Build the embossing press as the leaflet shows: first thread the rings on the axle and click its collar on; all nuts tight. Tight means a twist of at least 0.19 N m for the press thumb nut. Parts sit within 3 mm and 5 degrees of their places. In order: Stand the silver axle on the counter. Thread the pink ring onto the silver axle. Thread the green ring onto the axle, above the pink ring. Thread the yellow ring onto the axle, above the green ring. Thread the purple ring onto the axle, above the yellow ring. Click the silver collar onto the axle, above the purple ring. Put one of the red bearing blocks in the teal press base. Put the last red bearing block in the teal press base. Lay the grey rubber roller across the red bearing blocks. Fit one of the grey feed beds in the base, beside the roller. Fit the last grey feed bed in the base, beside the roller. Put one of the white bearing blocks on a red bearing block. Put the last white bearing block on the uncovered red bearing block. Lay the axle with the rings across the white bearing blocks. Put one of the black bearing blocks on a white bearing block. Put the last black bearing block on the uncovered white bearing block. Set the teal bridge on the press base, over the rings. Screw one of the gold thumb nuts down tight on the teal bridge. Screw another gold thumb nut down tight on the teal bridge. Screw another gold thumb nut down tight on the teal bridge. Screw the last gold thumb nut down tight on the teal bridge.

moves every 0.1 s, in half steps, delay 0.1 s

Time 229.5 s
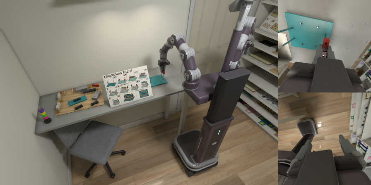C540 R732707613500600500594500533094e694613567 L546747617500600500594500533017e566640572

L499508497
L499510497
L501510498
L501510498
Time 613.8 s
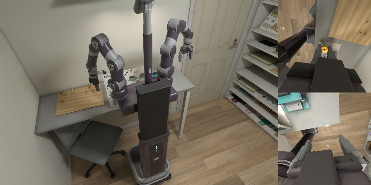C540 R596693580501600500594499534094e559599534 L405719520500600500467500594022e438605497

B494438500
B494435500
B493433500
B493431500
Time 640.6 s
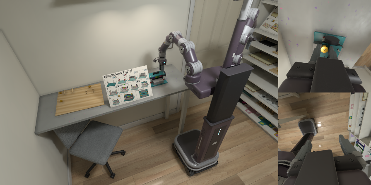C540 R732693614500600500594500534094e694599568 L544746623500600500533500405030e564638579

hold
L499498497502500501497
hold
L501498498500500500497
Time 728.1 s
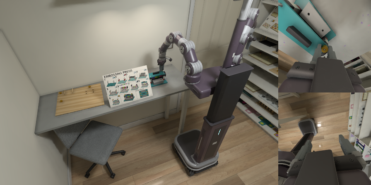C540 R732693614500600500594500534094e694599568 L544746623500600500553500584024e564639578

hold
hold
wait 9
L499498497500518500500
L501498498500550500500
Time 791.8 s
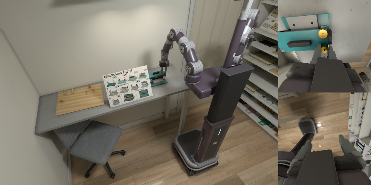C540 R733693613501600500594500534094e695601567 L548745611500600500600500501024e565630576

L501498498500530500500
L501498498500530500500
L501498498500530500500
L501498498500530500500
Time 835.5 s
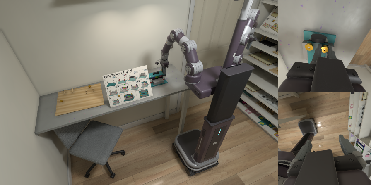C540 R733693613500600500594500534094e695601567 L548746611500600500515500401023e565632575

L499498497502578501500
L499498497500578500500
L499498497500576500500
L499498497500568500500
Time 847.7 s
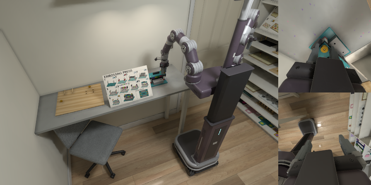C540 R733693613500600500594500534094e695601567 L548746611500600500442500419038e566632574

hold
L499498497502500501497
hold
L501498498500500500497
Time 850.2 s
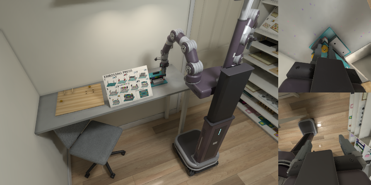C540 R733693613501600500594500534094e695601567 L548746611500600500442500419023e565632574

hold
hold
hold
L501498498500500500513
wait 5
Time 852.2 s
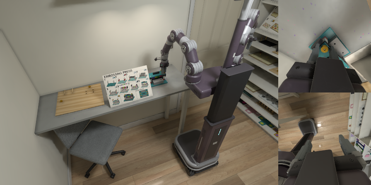C540 R733693613500600500594500534094e695601567 L548746611500600500450500413036e565632574

L499500497500440500500
L501498498500440500500
L501498498500440500500
L501498496500440500500
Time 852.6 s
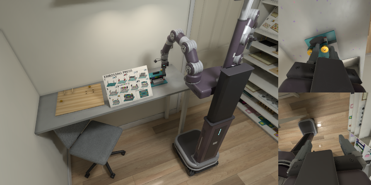C540 R733693613500600500594500534094e695601567 L548746611500600500495500400036e565632574

L499498497500440500500
L499498497500440500500
L499498497500440500500
L501500498500440500500
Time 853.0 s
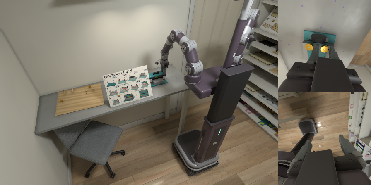C540 R733693613500600500594500534094e695601567 L548746611500600500540500408036e565632574

L501500498502440501500
L501498498502440501500
L499496496500440500500
L499498497500440500500
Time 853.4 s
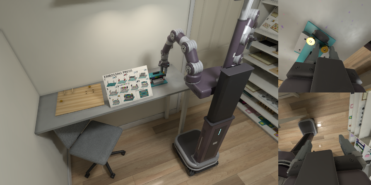C540 R733693613500600500594500534094e695601567 L548746611500600501577500436036e566632574

L499500497500440500500
L501500498500440500500
L501498498500440500500
L501498498501440498500
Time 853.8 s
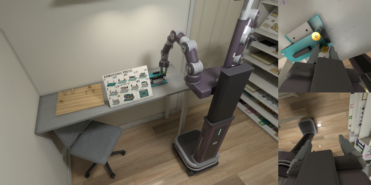C540 R733693613500600500594500534094e695601567 L548746611499600500597501477036e566632574

L499498497501440498500
L499498496500440500500
L499498497500440500500
L501498498500440500500
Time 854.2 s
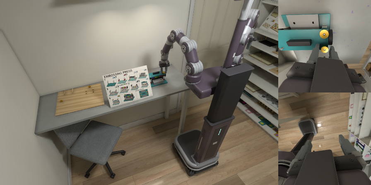C540 R733693613500600500594500534094e695601567 L548746611500600500597500524036e565632574

L501498498500440500500
L501498498500440500500
L499498497500440500500
L499498497500440500500
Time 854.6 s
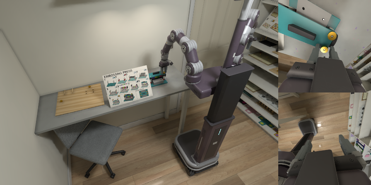C540 R733693613500600500594500534094e695601567 L548746611500600500576500565036e566632574

L499498497500448500500
L501500498502472501500
L501500498502492501500
hold
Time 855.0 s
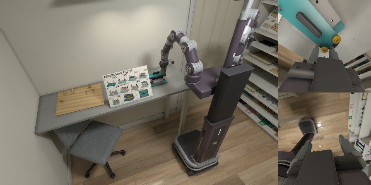C540 R733693613500600500594500534094e695601567 L548746611499600500558500581036e566632574

L499498496
hold
hold
hold
L501498498500500500497
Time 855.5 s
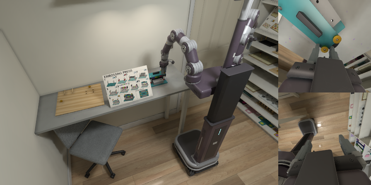C540 R733693613500600500594500534094e695601567 L548746611499600500558500581036e566632574

hold
L499498497500500500497
hold
L501498498500500500497
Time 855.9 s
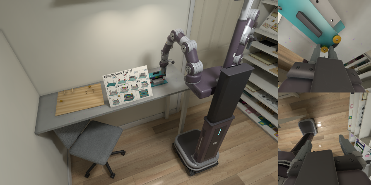C540 R733693613500600500594500534094e695601567 L548746611499600500558500581030e566632574

hold
L499500497500500500497
L499500497
L501498498501500498497
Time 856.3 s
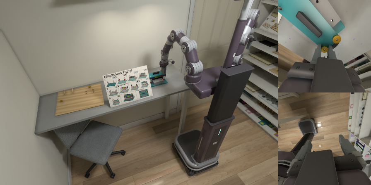C540 R733693613500600500594500534094e695601567 L548746611499600500558500581024e566632574

hold
L499498496500500500497
hold
L499498496500500500497
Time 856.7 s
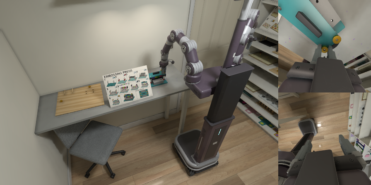C540 R733693613500600500594500534094e695601567 L548746611500600500558500581023e566632574

hold
L501498498500500500497
hold
hold
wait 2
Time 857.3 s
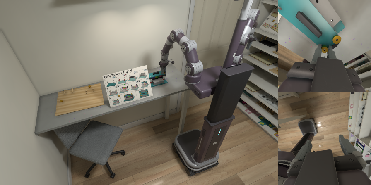C540 R733693613500600500594500534094e695601567 L548746611500600500558500581023e566632574

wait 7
L501498498500504500500
L501498498500516500500
L501498498500526500500
L501498498500530500500
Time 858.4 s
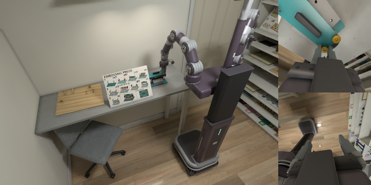C540 R733693613501600500594500534094e695601567 L548746611500600500565500576023e566632574

L501498498500530500500
L501498498500530500500
L501498498500530500500
L501498498500530500500
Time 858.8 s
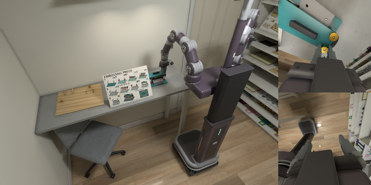C540 R733693613500600500594500534094e695601567 L548746611500600500580500559023e566632574

L501498498500530500500
L499498497500530500500
L499498497500530500500
L499498497500530500500
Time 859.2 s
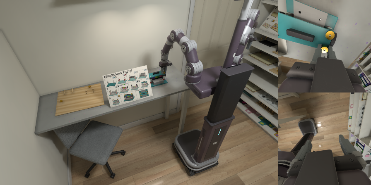C540 R733693613500600500594500534094e695601567 L548746611500600500592500539023e566632574

L501498498500530500500
L501498496500530500500
L499498496500530500500
L499498496500530500500
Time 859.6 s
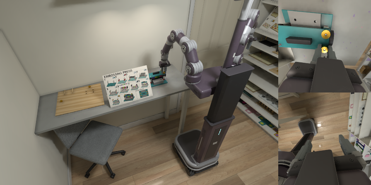C540 R733693613501600500594500534094e695601567 L548746611500600500599500517023e566632574

L501498496500530500500
L501498498500530500500
L501498498500526500500
hold
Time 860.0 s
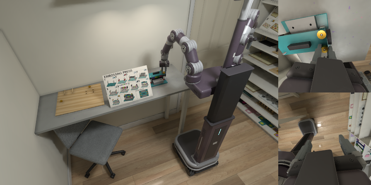C540 R733693613500600500594500534094e695601567 L548746611500600500600500494023e566632574

hold
L501498498500502500500
L501498498500522500500
L501498496500552500500
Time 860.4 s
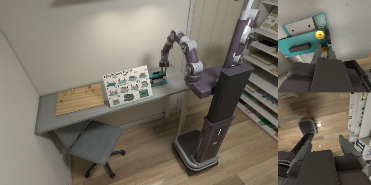C540 R733693613500600500594500534094e695601567 L548746611500600500599500487023e566632574

L501498496500568500500
L501498496500572500500
L499498497500572500500
L499498497500572500500
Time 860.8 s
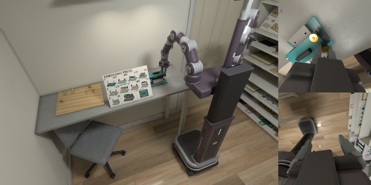C540 R733693613500600500594500534094e695601567 L548746611500600500580500440023e566632574

L499498497500572500500
L501498498500574500500
L501498498500572500500
L499498497500572500500
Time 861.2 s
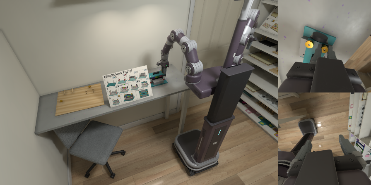C540 R733693613500600500594500534094e695601567 L548746611500600500536500407023e566632574

L499498497500574500500
L499498496500572500500
L501498496500572500500
L501498496500572500500
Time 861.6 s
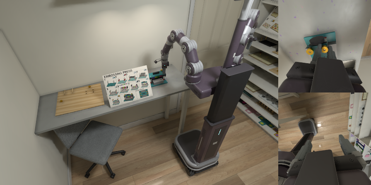C540 R733693613500600500594500534094e695601567 L548746611500600500482500402023e566632574

L501498496500572500500
L501498496500550500500
L501498498500520500500
L501498498500504500500
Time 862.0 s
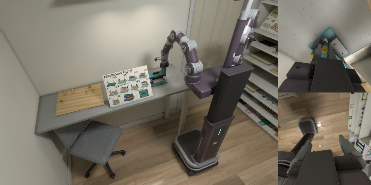C540 R733693613501600500594500534094e695601567 L548746611500600500442500418023e566632574

hold
L501498498500500500513
hold
hold
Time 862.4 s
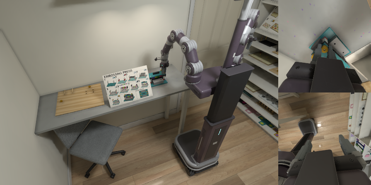C540 R733693613500600500594500534094e695601567 L548746611500600500441500419036e566632574

hold
hold
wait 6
L499498497500492500500
L499498497500470500500
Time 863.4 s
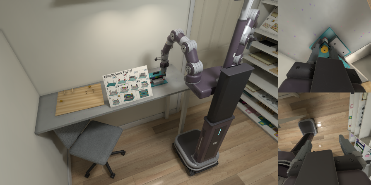C540 R733693613500600500594500534094e695601567 L548746611500600500444500417036e566632574

L499500497500448500500
L499500497500440500500
L499498497500440500500
L501498498500440500500
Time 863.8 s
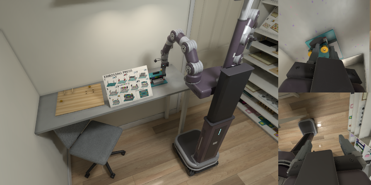C540 R733693613500600500594500534094e695601567 L548746611500600500483500402036e566632574

L501498498500440500500
L499498497500440500500
L499498497502440501500
L501498498502440501500
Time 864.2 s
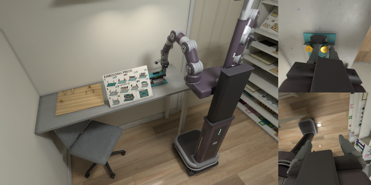C540 R733693613500600500594500534094e695601567 L548746611500600500529500404036e566632574

L501498496500440500500
L499500497500440500500
L499500497500440500500
L501498498500440500500
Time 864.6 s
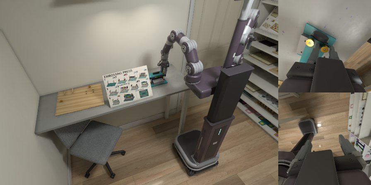C540 R733693613500600500594500534094e695601567 L548746611500600500569500427036e566632574

L501498496500440500500
L501498496501440498500
L501498498501440498500
L498498499500440500500
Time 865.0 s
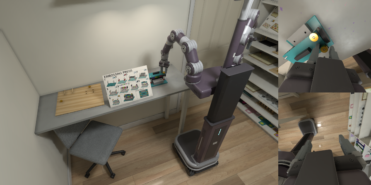C540 R733693613500600500594500534094e695601567 L548746611500600500594500466036e566632574

L499498497500440500500
L501498498500440500500
L501498498500440500500
L499500497500440500500
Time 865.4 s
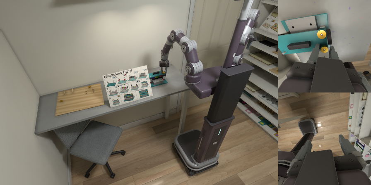C540 R733693613500600500594500534094e695601567 L548746611500600500599500512036e566632574

L499500496500440500500
L499498496500440500500
L499498497500440500500
L501498498501440498500
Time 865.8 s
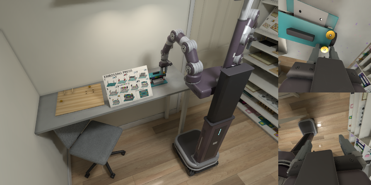C540 R733693613500600500594500534094e695601567 L548746611500600500583500555036e566632574

L501498498503440499500
L499498497502448501500
L499498497500472500500
hold
